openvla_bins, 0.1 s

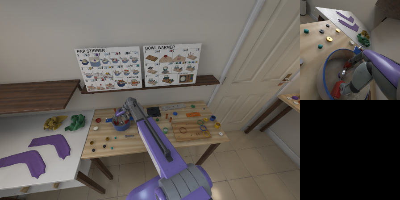R -256 178 1021, 0 72 69, -99 7 -8, 68, tips 15 6 121, 24 89 123, 6 90 122, -9 31 78, -18 32 70. Base. Camera 893, 0 -73 -69

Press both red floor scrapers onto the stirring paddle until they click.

128 125 126 128 128 128 187 128 128 128 128 128 128 128 128 128 128 128 128 128 128 128 128 128 128
